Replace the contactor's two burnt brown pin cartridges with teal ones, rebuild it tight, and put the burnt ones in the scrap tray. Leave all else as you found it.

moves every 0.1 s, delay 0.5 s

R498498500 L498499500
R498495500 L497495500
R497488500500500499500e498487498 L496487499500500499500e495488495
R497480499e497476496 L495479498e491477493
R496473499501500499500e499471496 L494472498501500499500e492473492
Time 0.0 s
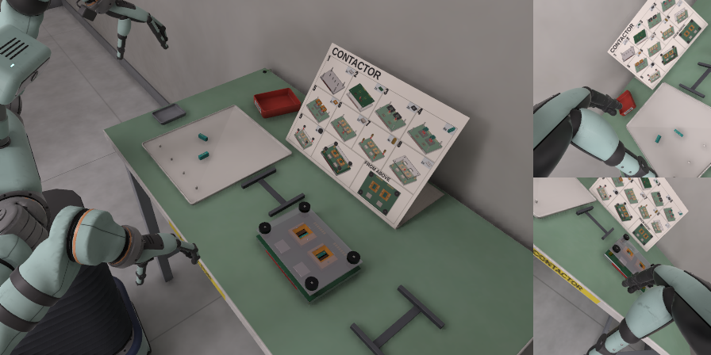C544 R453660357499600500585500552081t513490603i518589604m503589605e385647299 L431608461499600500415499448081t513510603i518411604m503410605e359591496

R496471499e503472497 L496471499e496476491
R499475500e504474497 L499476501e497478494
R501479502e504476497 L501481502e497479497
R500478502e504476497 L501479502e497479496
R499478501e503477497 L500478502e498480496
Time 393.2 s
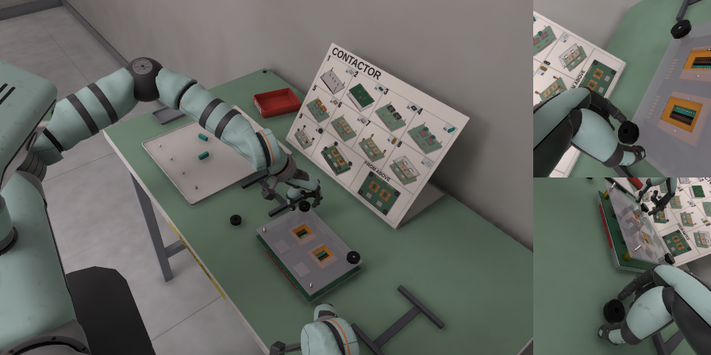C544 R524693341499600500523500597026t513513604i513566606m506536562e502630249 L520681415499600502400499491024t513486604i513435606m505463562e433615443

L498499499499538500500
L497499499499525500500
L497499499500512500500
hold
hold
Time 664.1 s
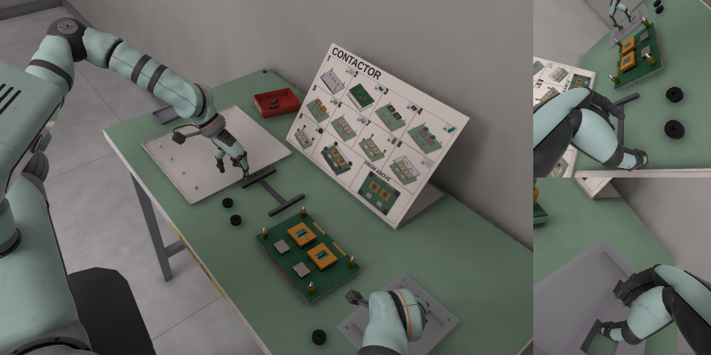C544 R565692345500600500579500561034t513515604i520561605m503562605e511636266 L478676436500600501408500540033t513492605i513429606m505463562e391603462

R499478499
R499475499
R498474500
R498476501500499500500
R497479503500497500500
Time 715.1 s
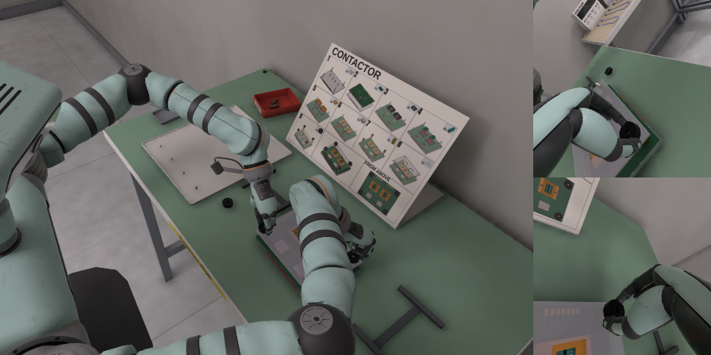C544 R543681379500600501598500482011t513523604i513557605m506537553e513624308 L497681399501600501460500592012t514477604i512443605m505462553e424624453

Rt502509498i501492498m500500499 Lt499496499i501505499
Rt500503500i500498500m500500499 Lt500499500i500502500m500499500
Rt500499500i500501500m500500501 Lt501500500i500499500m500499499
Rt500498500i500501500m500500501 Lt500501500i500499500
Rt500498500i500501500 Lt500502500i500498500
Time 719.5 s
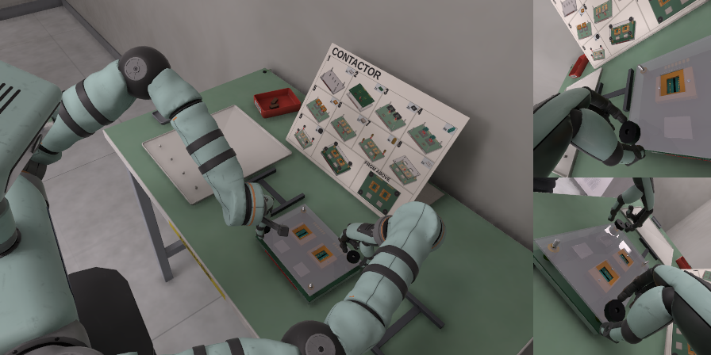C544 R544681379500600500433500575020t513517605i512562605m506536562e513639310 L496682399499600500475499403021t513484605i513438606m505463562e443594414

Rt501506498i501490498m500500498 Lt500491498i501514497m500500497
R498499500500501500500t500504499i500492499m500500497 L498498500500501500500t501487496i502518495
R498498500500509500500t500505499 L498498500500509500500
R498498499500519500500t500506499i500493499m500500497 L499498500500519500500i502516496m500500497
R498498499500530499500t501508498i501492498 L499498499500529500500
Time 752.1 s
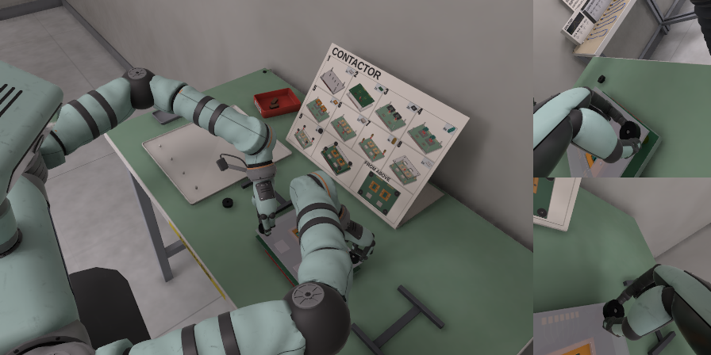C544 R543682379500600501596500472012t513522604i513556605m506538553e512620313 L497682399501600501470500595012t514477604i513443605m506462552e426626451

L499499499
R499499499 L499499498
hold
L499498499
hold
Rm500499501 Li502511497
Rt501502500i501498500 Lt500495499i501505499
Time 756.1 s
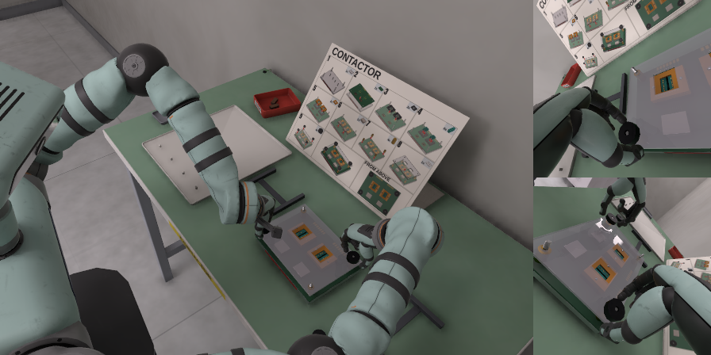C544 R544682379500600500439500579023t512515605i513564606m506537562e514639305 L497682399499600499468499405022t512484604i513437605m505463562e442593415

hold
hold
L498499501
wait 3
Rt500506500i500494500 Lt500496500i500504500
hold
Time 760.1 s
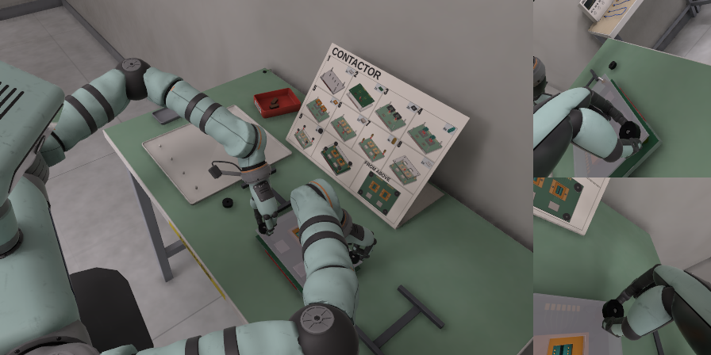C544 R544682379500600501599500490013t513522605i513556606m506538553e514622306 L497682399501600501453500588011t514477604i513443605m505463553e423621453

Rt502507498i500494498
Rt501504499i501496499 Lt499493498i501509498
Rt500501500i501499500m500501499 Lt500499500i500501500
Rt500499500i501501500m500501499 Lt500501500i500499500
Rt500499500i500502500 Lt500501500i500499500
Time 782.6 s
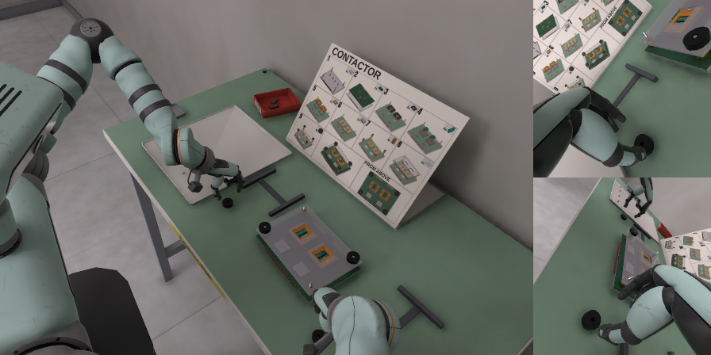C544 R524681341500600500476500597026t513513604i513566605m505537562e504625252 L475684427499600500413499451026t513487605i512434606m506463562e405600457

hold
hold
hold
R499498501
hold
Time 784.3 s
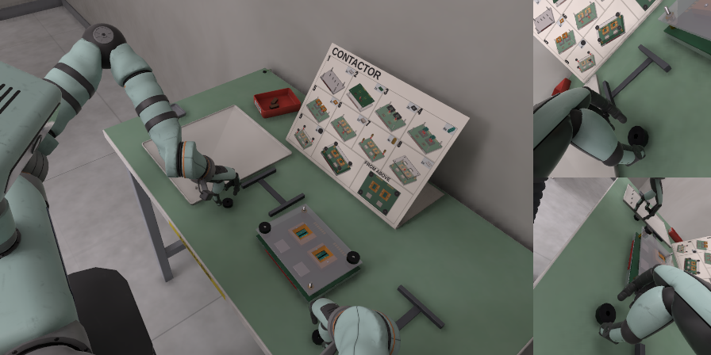C544 R524689341499600499468500595023t513515604i513564605m505537562e505630254 L473689428499600500430499429024t513485605i513436606m506463562e411602455

R498502500 L498504500
R498502500 L498503500
R499500501 L499501500
hold
hold
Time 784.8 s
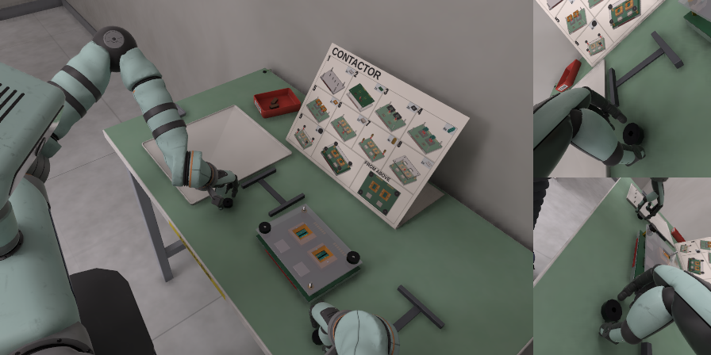C544 R524691341499600500467500594023t513514604i513564605m505537562e506632254 L473691428499600500443500418024t513485605i513436606m506463562e418602451

R498499500
hold
hold
R499498500
hold
hold
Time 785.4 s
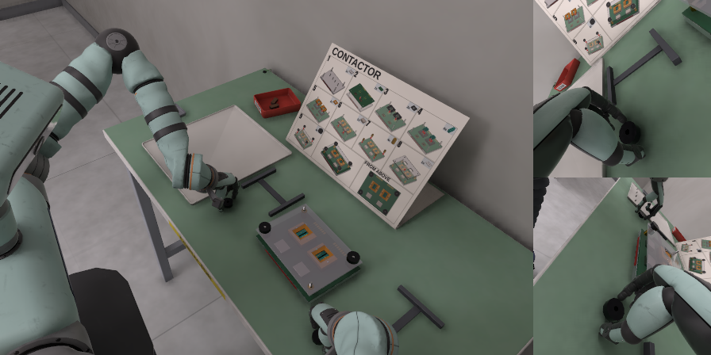C544 R524693341499600499467500594023t513514604i513564605m505537562e506632255 L473693428499600500443500418024t513485605i513436606m506463562e419603451

hold
Rt500505500i500495500 Lt500495500i500507500
R498499501
Ri500495500 Lt500495500i500507500
Rt500504500i500494500 Lt500495500i500508500
Rt500504500i500494500 Lt500495500i500508500
Rt500504500i500494500 Lt500499500i500504499
Rt500501500i500498500 Lt500494498i501508497
Rt500506499i501493498m500500499 L498499501t501488497i502512496m500500497
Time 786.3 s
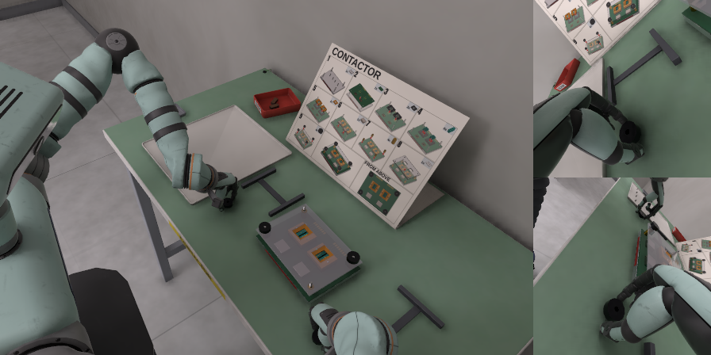C544 R524693341500600499467500594019t513517605i513561606m505536562e506632255 L473693428499600500443500418018t513482605i513440606m506463562e419603451

Rt501511497i502488496m500500497 Lt501484495i502514495
Rt501514496i502486495 Lt501484496
R499497500m500500497 L499497499i502514495m500500497
R499493500t501515496m500500497 L499492499
R498487501i502487496 L498485500m500500497
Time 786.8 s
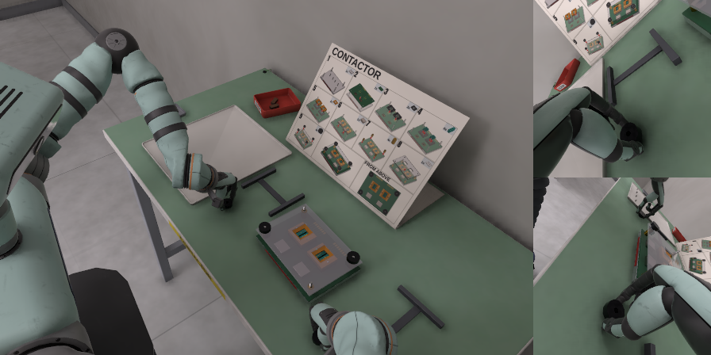C544 R524693341500600499467500594013t513520605i513556606m505536562e506632255 L473693428499600500443500418014t513481605i513446606m506463562e419603451

R498480500m500500497 L498476500
R498475499 L499470499m500500498
R499473500 L499468499
R499473501m500500498 L502469499500499500500m500500498
R499475503500499500500 L512478497500496500500
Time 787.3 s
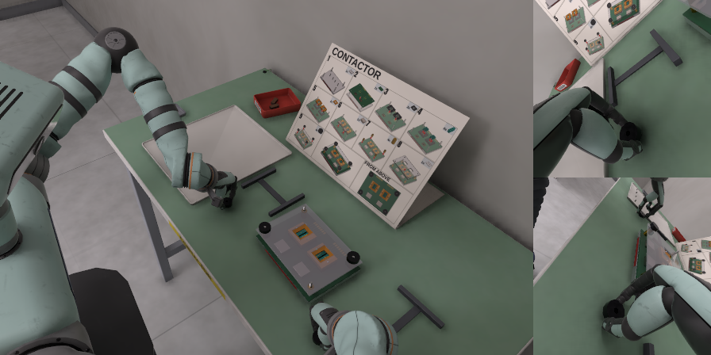C544 R524692341499600499467500594012t513521604i513555605m505537558e506632255 L473692428499600500443500418012t513479604i513446605m506463558e418602451

R499479505500496500500 L522488495500493500500
R499487510500492500500m500501499 L528495493500491501500t500485496m500499498
R498495515500489500500 L531497491500490500500
R497498517500487500500 L531498491500489499500
R496498518500486500500 L530497491500489499500
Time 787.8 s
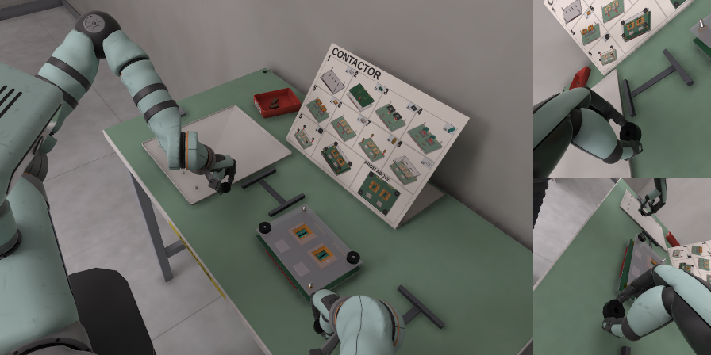C544 R524680341500600500467500594012t513521604i514555605m505537555e505626254 L473677427500600500444500417012t513479604i513446605m506463555e412593450

R495497518500486500500 L530497491500490499500
R495498517500486500500 L531498491500490499500
R495498518500487499500 L532498491500490499500
R495498519500487499500e508502528 L533498491500490499500
R495498519500486500500 L532498492501490499500
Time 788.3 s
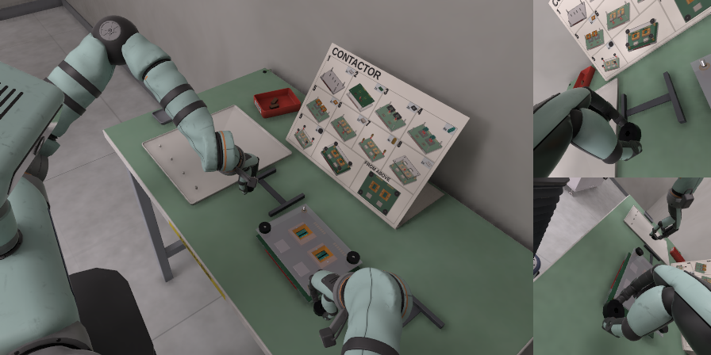C544 R523674348499600499450500586012t513521604i514555605m505538553e510628264 L491674423499600500461499408013t512479604i513446605m506462552e429593436

R496499517500487500500 L530498492501490499500
R497502513501490499500 L524501494500492499500
R497505509501493499500 L517505496500494499500
R497506505 L509507499
R498505502500499500500 L503507500
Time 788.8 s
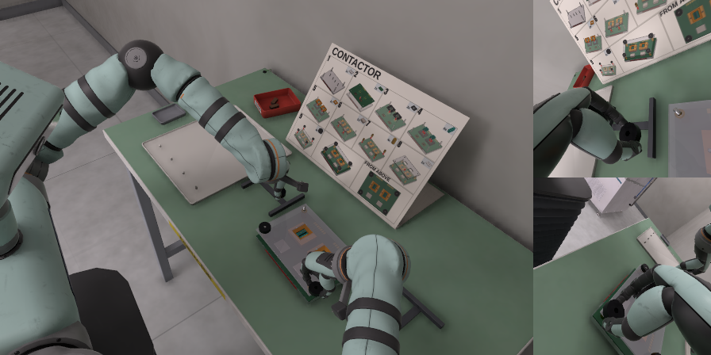C544 R521674358500600499431500572012t513521604i514555605m505538553e514630275 L507674418499600499478499402013t512479604i513446605m506462552e440598425

R498502501
R498500500 L498500501
hold
L498499500
hold
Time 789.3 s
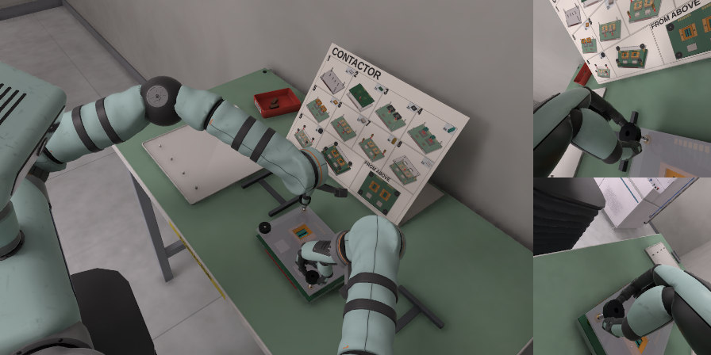C544 R521676364500600500420500559012t513521604i514555605m505538553e515632284 L520676415499600499492499400013t512479604i513446605m506462552e449608413

R499499500 L498500500
R498501501 L498501501
R498502501 L497502501
R499502500t502515496i501487496m500500499 L497502500
L498502500
R498500500 L498501500
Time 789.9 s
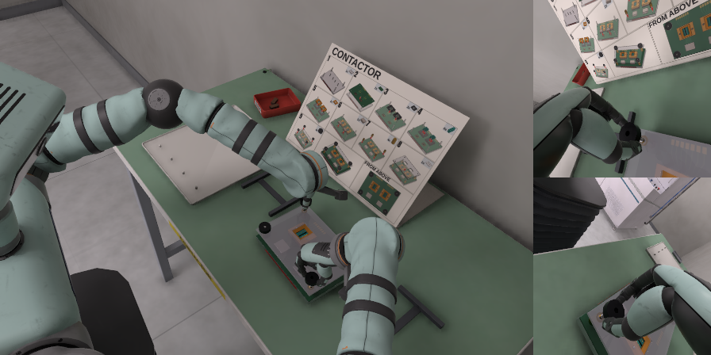C544 R520677364500600500419500559012t513521604i514555605m505538553e515633284 L520677415499600500492500400013t512479604i513446605m506462552e449609413

R498499500
hold
Lt502485496i502514496
hold
hold
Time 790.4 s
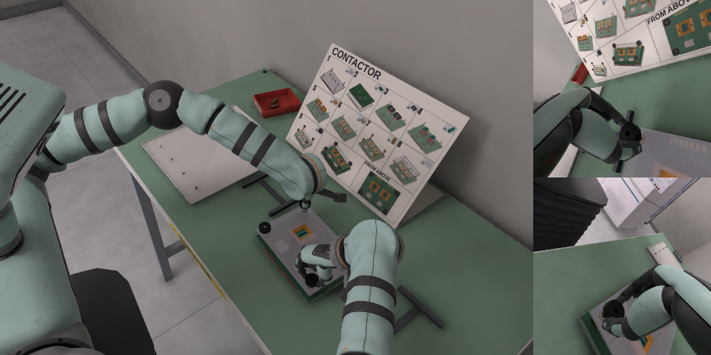C544 R521679364500600500419500559012t513522604i513555605m505538553e515634284 L520679416499600500492500400013t512479604i513446605m506462552e450610413

R499499500 L498499500
R499500500 L498500500
L498500500
R498500501 L498500500
R498501500 L498500500
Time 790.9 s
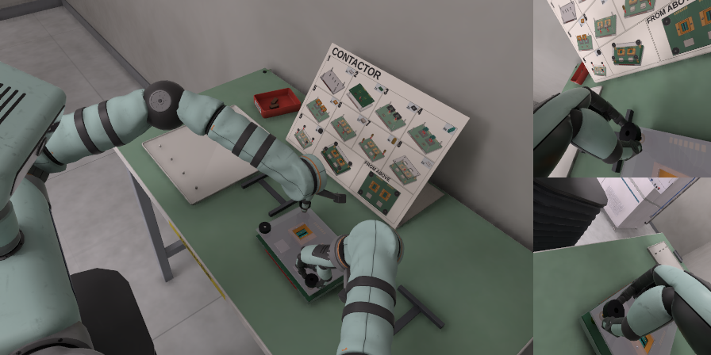C544 R520679364500600500419500559012t514522604i513555605m505538552e515634284 L520679415499600500492500400013t513479604i513446606m506462552e450610413

R499501500 L498501500
R499501500
R498501500 L498500501
R498500500 L498500501
R499500500 L498500500
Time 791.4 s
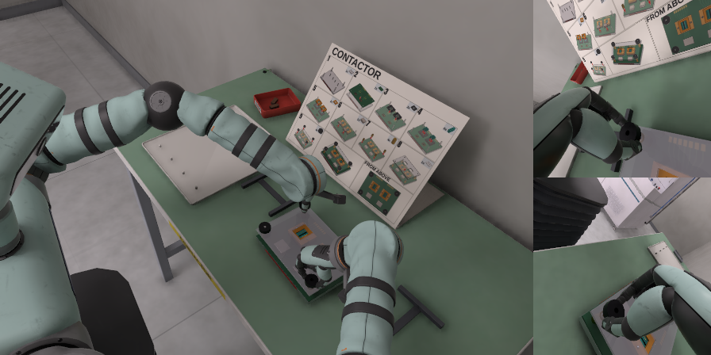C544 R520680364500600500419500559012t514522604i513555605m505538552e515634284 L520680415499600500492500400013t513479604i513446606m506462552e450610413

hold
hold
hold
Rt500514496i502486496
hold
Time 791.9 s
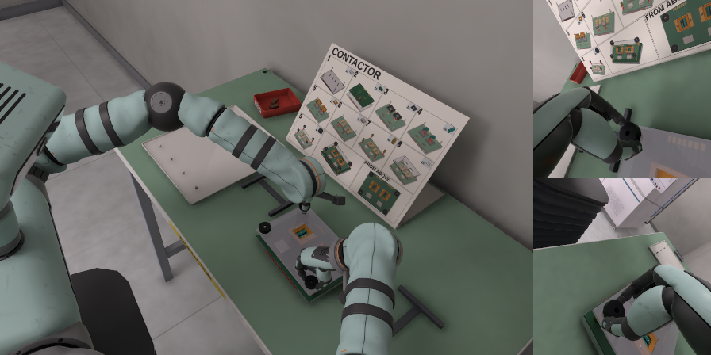C544 R521681364500600500419500559012t514522604i513555605m505538552e515635284 L520681416499600500492500400013t513479604i513446606m506462552e450611413

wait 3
R499499500499502500500 L498499500500501500500
R499499500499511500500 L498499500500511500500
R499499500500522500500 L499498500500523500500
R499499500500535499500 L499499500499534500500
R499499500500544499500 L499499500499543500500
R499499500500548500500 L499499500500547500500
R499499500500548500500 L499499500499548500500
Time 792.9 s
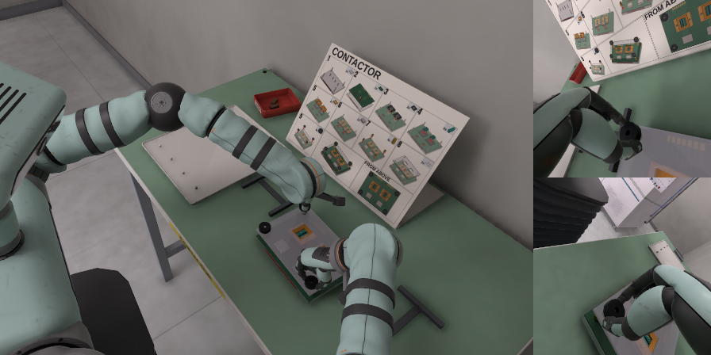C544 R521681364500600499422500562012t513522604i512556605m505538552e515635283 L520681416499600500488500401012t513479604i513446606m506462552e449610415

R499499500501548500500 L498499500499549500500t499486496i503516495e477513537
R499499499501548500500 L498499500499548500500e479515531
R499499499500548499500 L498500500499548500500e483521526
R499499499500548499500 L498500500499548500500
R499499499500549499500 L498499500499548500500
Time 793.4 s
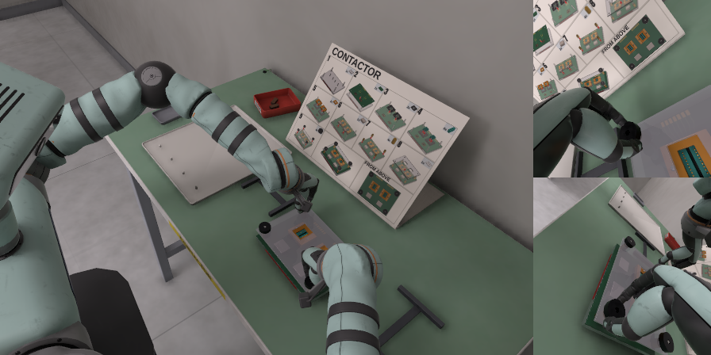C544 R521682364500600498476501597012t513522604i512556605m505538552e513631272 L520681415499600501430500428012t514478604i512445606m506462552e442609430

R499499500500549499500 L498499500499548500500
R499499500500548499500 L498499500499548500500
R499500499499546500500e503486545 L498499500498547500500
R499499499499537500500 L498499499498537500500
R499499500499525499500 L497499499499525500500
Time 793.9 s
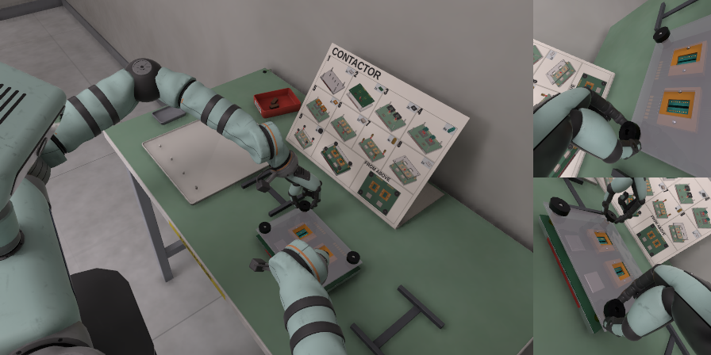C544 R521682364499600500562501578011t513523604i512556605m505538552e513624272 L521681415499600502401499512012t513478604i513445606m506462552e431618446

R499499499499513499500 L498499499500513500500
L498499499t501488497
R498499500499501500500 L498499499501501500500
L498499500
hold
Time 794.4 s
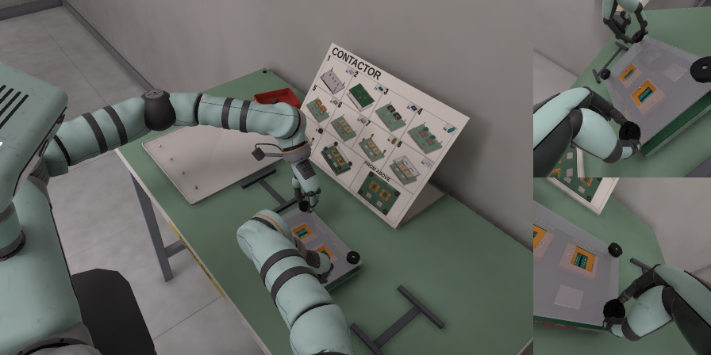C544 R521682364499600501600501505012t513522604i513555605m505538552e515618292 L520681415501600500444500583012t513477604i513444606m506462552e436635442

Rt501511497i502490497 Lt501490498i501513496
Rt500504499i500496499 Lt500497499i500504499
Rt500499500i500501500 Lt500501500i500499500
Ri500501500 Lt500501500i501499500
Rt500498500i500501500 Lt500502500i501499500
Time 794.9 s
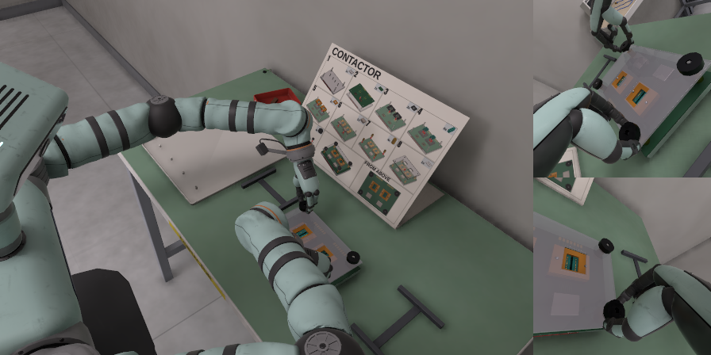C544 R521682364500600501600500493012t512522604i513555605m505538552e514616296 L520681414501600500454500589012t512478604i513445606m506462552e439636439

R499499499t500497500i500502500 Lt500503500i500498500
Rt500494500i500506500m500500502 Lt500506500i500494499m500501502
Ri500507500m500499505 Lt501506500i500493499m500501505
Rt500497500i500505500m500498506 Lt501503500i500495499
Ri500502500m500499506 Li500499500m499500505
R499498500500498500500m500500505 L498498499500498500500m499500505
R499498500500489500500t501500500 L498498499500490500500
R499499500500477500500m500501502 L498498500500480500500m500500503e489493512
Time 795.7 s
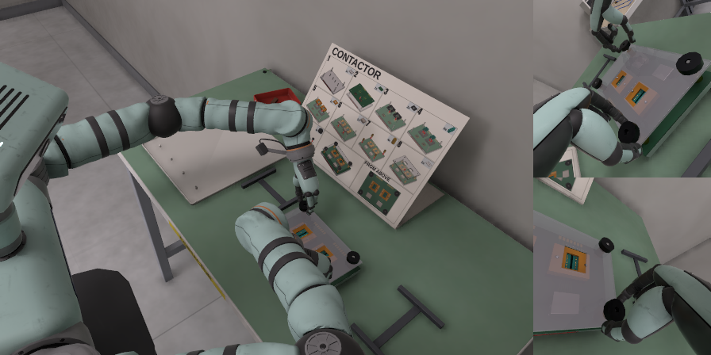C544 R521682363500600500600500493020t512517604i512561605m505537553e514616296 L520682415501600501454500589020t512483604i513439606m506462553e439636439

R498499499500465500500 L499498499500469500500e485486516
R498498499500457501500m500500501 L499498499500461500500e485479515
R499499499501453501500 L498499499500458500500
R500498499501451500500 L499498500500458499500
R499499499501451500500 L499499500499458499500
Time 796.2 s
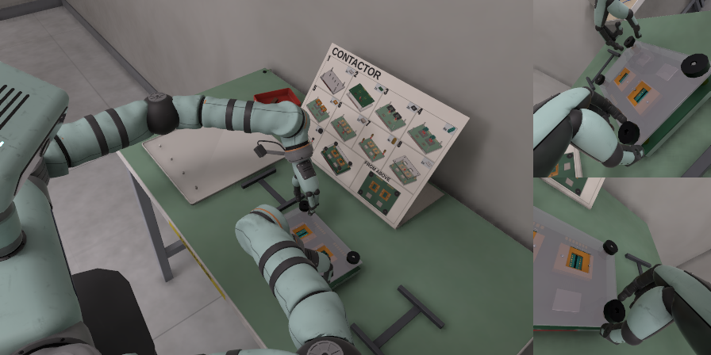C544 R521682364500600500599500511023t513515604i512564605m505536561e515619291 L520682415500600501440499580023t513485604i513436605m505463561e435634443

R499498500501452500500 L498498500499458500500
R500498500501452501500 L498498500500457500500
R500498500501452501500 L499498501501457500500
R500498501502452501500 L500498500501457500500e520485469
R499498501501452501500 L500497499500457500500e522489465
